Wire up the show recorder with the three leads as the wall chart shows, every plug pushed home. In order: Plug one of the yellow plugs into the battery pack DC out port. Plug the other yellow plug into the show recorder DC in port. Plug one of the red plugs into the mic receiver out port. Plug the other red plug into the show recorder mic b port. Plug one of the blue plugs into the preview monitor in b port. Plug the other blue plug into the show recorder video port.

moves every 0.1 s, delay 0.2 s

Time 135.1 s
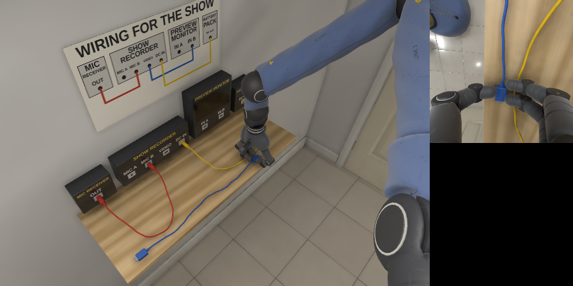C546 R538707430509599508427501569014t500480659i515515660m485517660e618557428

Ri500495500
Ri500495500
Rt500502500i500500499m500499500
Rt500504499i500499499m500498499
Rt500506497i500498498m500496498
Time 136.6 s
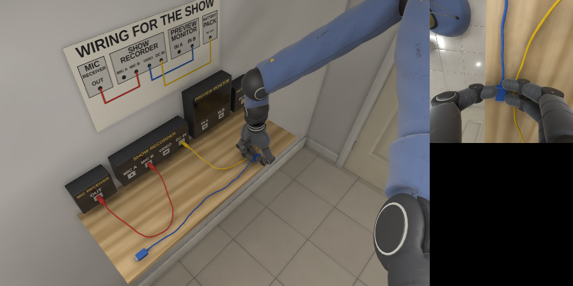C546 R538704430509599508427501569010t500481659i515510661m485517661e619555427

R501494499
hold
hold
hold
R503497501
R505495503
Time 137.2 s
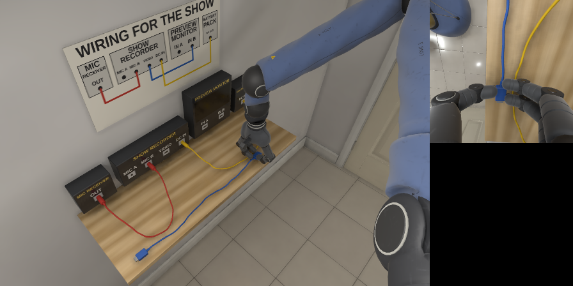C546 R538703430509599508427501569010t500481659i515510661m485517661e619554426

R505494504
R505494504
R505495504
R505494504
R506493504
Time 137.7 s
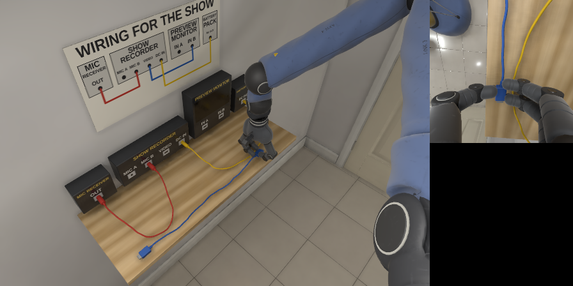C546 R541701432509599508427501569010t500481659i515510661m485517661e621551424

R506493504
R507493505
R507492506500499500500
R508491506
R509490507
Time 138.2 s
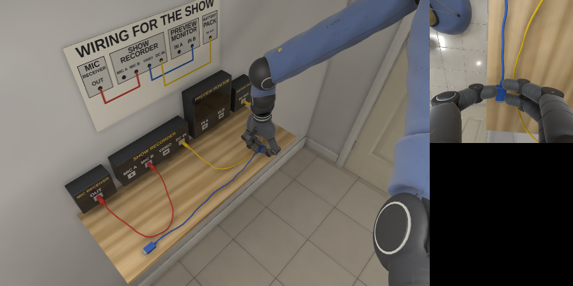C546 R544698436509599508427501568010t500481659i515510661m485517661e623546422

R509490507501499500500
R509489507
R510488508500499501500e505488492
R511488509500499501500
R511487509500499500500
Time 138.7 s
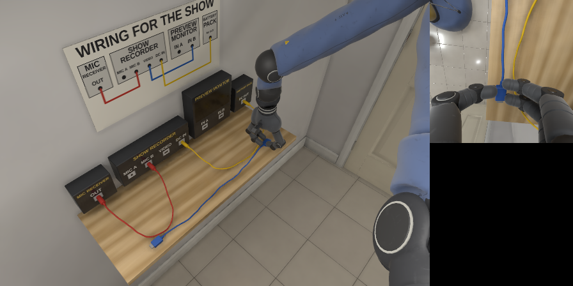C546 R548693440508599509426500567010t500481659i515510661m485517661e626540417

R511486509500499500500
R510484510500498500500
R510483510500497500500
R512481511500496500500
R512478512500495500500
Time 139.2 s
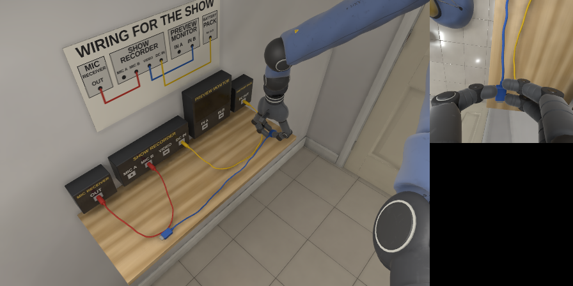C546 R554686446508599509424500565010t500481659i515510661m485517661e630533412

R513473513500494501500
R513471513500493501500
R513470515501492501500
R511471516501490500500
R509474514500489500500
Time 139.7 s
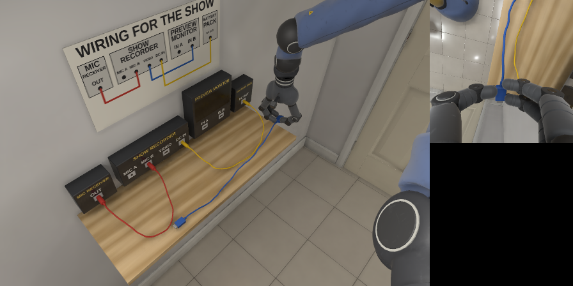C546 R560673454505599510416499555010t500481659i515510661m485517661e636524403

R507476513500488501500
R504483509500488501500e502492492
R502488507500489501500t500510496i500490494m500489494
R500494503500493500500
hold
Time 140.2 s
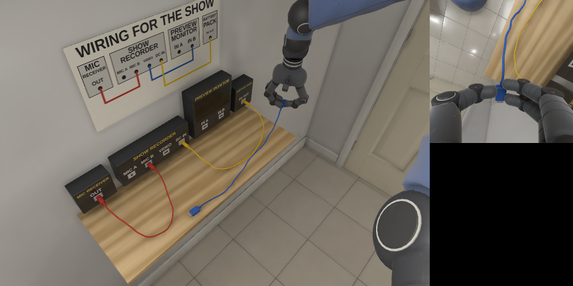C546 R563663460502599511407498536010t500481659i515510661m485517661e638518397

hold
hold
R499498497500498501500
R497499497500496501500
R496499497500495501500
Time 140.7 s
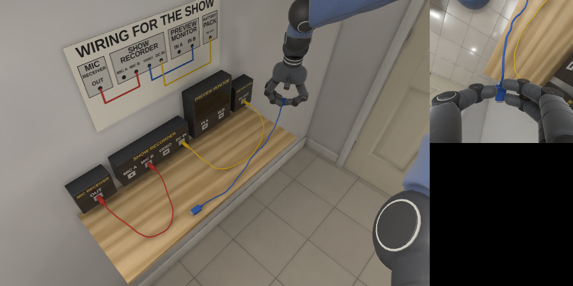C546 R562663460501599511406498533010t500481659i515510661m485517661e638518396

R495500497500494500500
R494500497501494500500
R494501497501493501500
R494501497500492501500
R493501496500492501500
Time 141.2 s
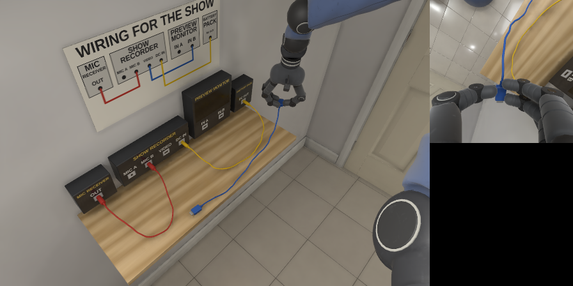C546 R559664460499599511403497522010t500481659i515510661m485517661e638518397

R491503496500491501500
R489504497500489501500
R488505497500488501500
R487505496500488501500
R486506496501487501500
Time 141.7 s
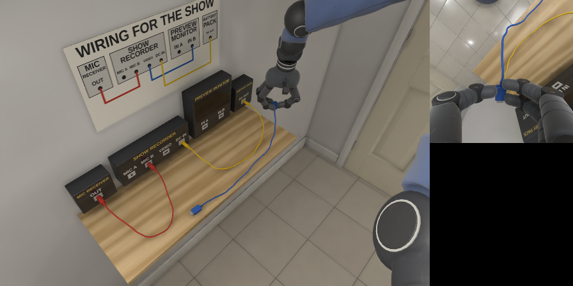C546 R554666458496599511400495504010t500481659i515510661m485517661e636520399

R484506496501486501500
R483507497500485501500e488507511
R482508497500484501500
R482508498501484501500
R481508498501484502500
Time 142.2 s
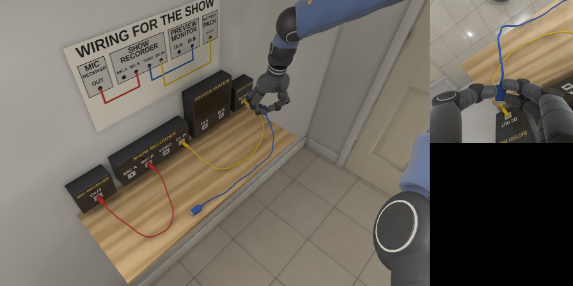C546 R545671457492599509403494477010t500481659i515510661m485517661e631522403

R480509498500484502500
R479511498500483502500
R478512499500482501500
R477514499501482501500
R478514499501483501500
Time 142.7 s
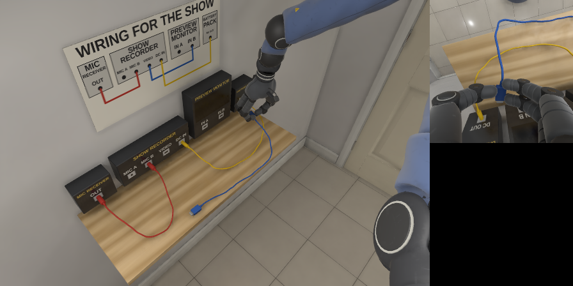C546 R533677457488599506415493448010t500481659i515510661m485517661e625528410

R479512500500485502500e483515514
R481509502500489502500e484513513
R484507503501492501500e487513512
R487505504
R490504505500498501500
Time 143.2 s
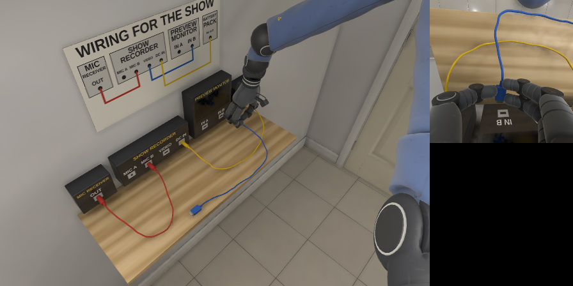C546 R522684458485599503430492429010t500481659i515510661m485517661e617533416

R492502505
R493502505
R494501505
R494499504
R495499503501500500500
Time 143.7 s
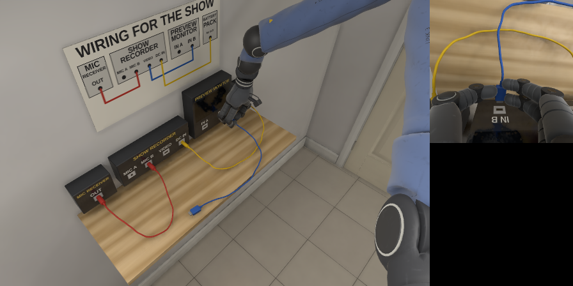C546 R517686462484599503431491428010t500481659i515510661m485517661e614537419

R496499503
R496499503
R496499503
R498499501
hold
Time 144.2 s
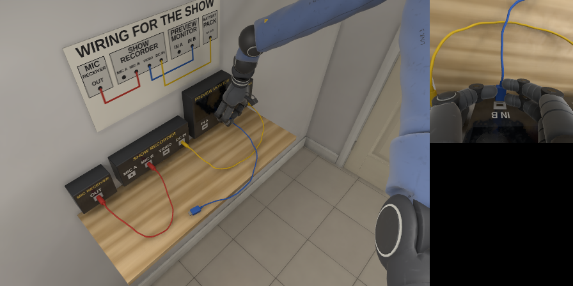C546 R515687464484599503431492428010t500481659i515510661m485517661e612539421

hold
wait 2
R500499499
R499499500
R499499500
R499499499
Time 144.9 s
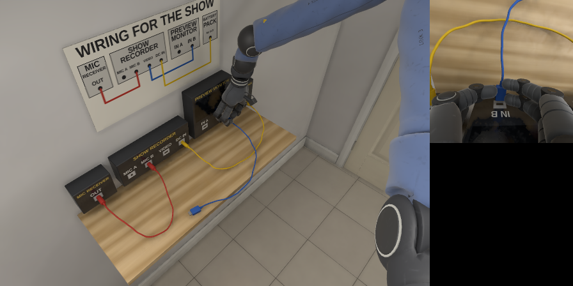C546 R514687464484599503431492428010t500481659i515510661m485517661e611539421

R499499499
hold
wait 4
R501497499
hold
hold
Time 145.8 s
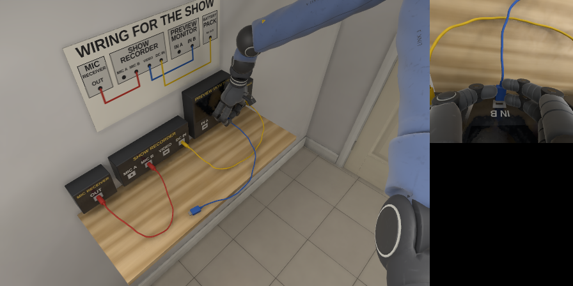C546 R513687465484599503431492428010t500481659i515510661m485517661e611540421

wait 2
R500499499
R499499500
R498498501
R498497501
R499497501t500512494i500491496m500488493
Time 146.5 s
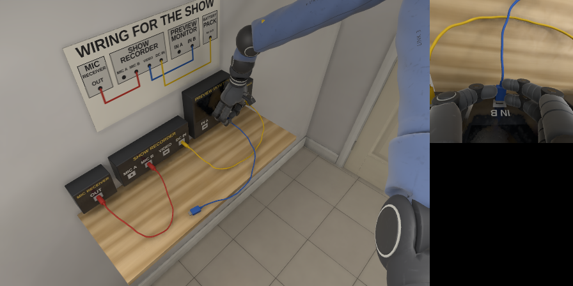C546 R513687465484599503431492428009t500481659i515509660m485517661e610540422

R498498501500500500500m500486493
R498498502
R497498502
R498499502
Rm500484491
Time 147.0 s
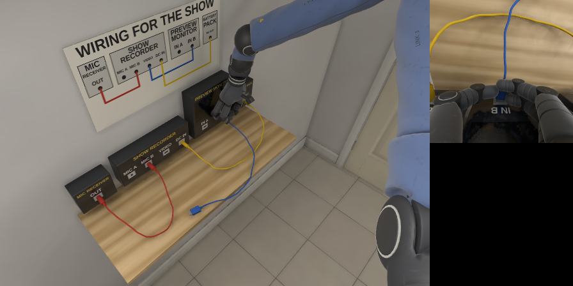C546 R512687466485599503431492428003t500483659i515500656m485519662e609541422

hold
hold
R500497500
Rt500510495i500498500m500483491
hold
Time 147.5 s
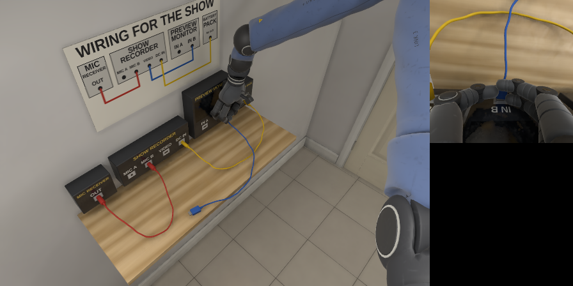C546 R512687467485599503431492428003t500484659i515500656m485519662e609541423

hold
R500498500500498500500
R500498501500496500500
R500498501500496500500
R500497501501496500500
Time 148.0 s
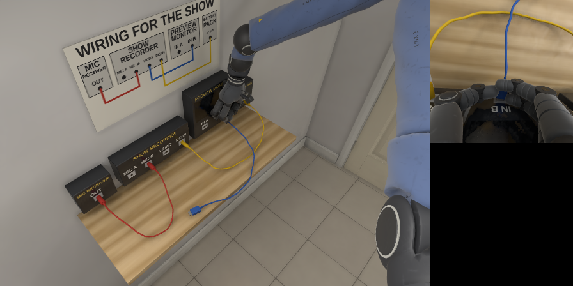C546 R512687467485599502433491426002t500484659i515499656m485519662e609541423

R499497501501495500500
R499497502500495500500
hold
hold
hold
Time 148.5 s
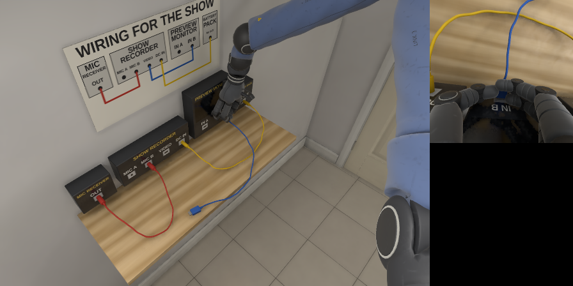C546 R512687468485599501439492421002t500484659i515499656m485519662e608540422

Rm500482490
hold
R501498498
R503498496
R505498494
R507498492
R507499492
R506502494
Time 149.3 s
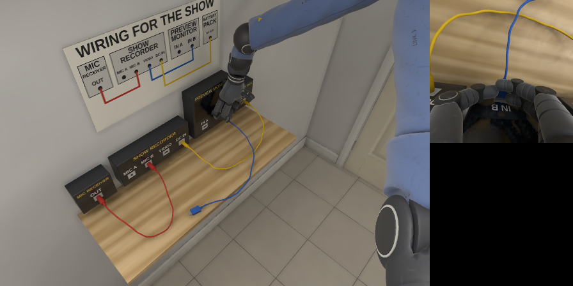C546 R512687467485599501439492421003t500483660i515499656m485518662e609540422

R505509494e499507504
R505515494e499511506
R505516496e499512507
R504515497e499513507
R502513497e498513507
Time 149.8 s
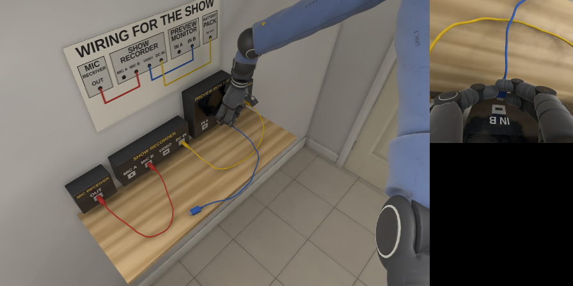C546 R515692464485599501439492421003t500483660i515499656m485518662e610542423

R502513496e498513507
R501511497
R501509498
R501506499
R501504499
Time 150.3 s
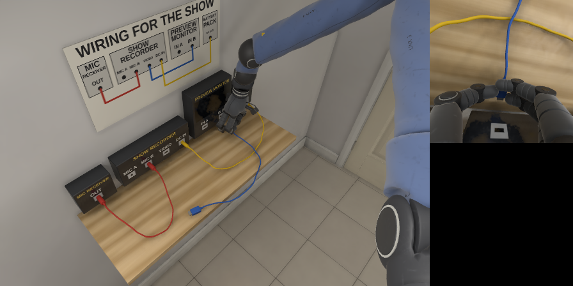C546 R516700463485599501439492421003t500483660i515499656m485518662e609546425

hold
hold
hold
R501502499
R501505499
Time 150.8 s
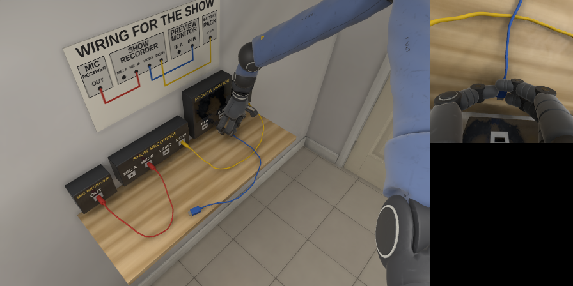C546 R516702463485599501439492421003t500483660i515499656m485518662e609547426

R501506499
R501505499
R501504498
R500502498
hold
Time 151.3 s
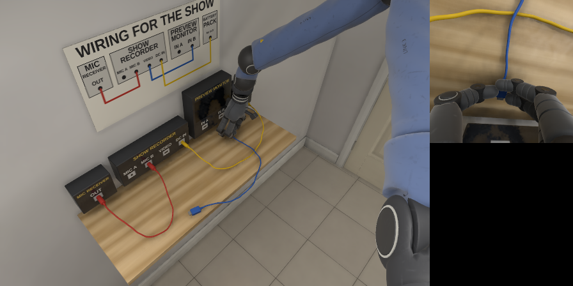C546 R516705463485599501439492421003t500483660i515499656m485518662e609550427

R501498499
hold
R501498499
Rt500508496m500486492
R500497499t500503499m500495498
R500496499t500499500i500501500m500501500
R501495499t500498499i500503500m500503500
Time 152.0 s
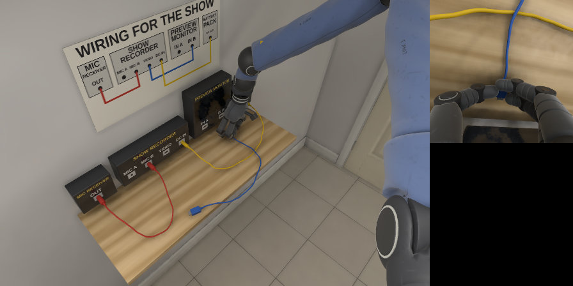C546 R516706463485599501439492421003t500483660i515499656m485518662e609550427

R501495499t500496499i500504500m500504500
R501495498t500493500i500513502m500507500
R501496498501500500500t500489499i500518502m500511499
R502497497504501501500t500493500i500519503m500506499
R502498496507503501500i500515503m500501499
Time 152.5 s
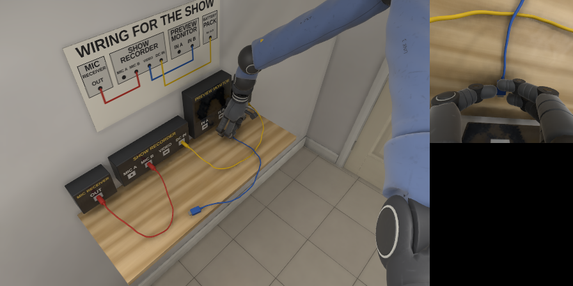C546 R516704463485599502439492421015t500478660i515507657m485523662e609549426

R502499495509505500500t500499500i500510502m500498499
R502501495510505500500t500500499
R502502496509504500500
R502501497507503500500
R501500498505502500500
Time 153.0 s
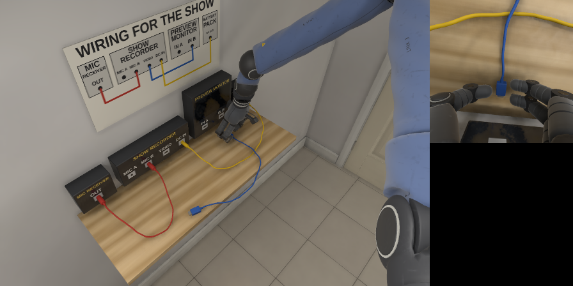C546 R517705462485598516434502425032t500472659i515525660m485527660e609547426

hold
hold
hold
R500499499500498500500
R500500499500496500500
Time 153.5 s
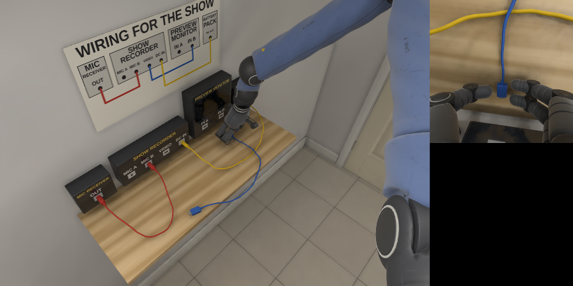C546 R517705462486596522432506427032t500472658i515526660m485526660e609548426

R500501499500495500500
R500502499500496500500e497504502
R500502499
R500501499500499500500
hold
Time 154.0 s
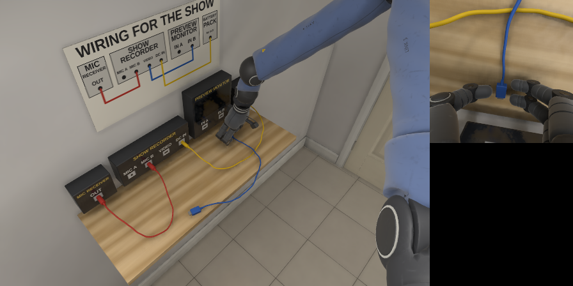C546 R517707462484597521437507423032t500472658i515526660m485526660e608548426

hold
hold
R502498498t500506500i500495500m500495500
R502499498
R502499498i500495500m500495500
Rt500503500i500495500m500495500
